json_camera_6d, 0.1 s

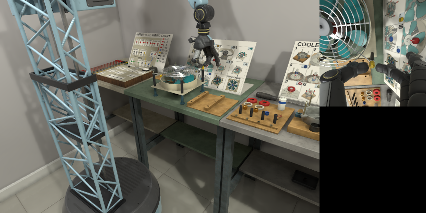R 247 -229 1237, 7 89 45, 76 -34 55, 15, tips 0 -22 158, 30 96 176, 0 17 160, -30 96 175. Camera 1322, -8 -89 -45
{"arm": {"position": [0.247, -0.229, 1.237], "rotation": [-0.641, -0.302, 0.705, 0.764, -0.336, 0.551], "gripper": 0.015, "thumb": [0.000, -0.022, 0.158], "index": [0.030, 0.096, 0.176], "middle": [0.000, 0.017, 0.160], "ring": [-0.030, 0.096, 0.175]}}

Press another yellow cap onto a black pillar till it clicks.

{"arm": {"position": [0.243, -0.241, 1.234], "rotation": [-0.641, -0.302, 0.705, 0.764, -0.336, 0.551], "gripper": 0.024, "thumb": [0.000, -0.025, 0.158], "index": [0.030, 0.119, 0.162], "middle": [0.000, 0.022, 0.160], "ring": [-0.030, 0.116, 0.164]}}
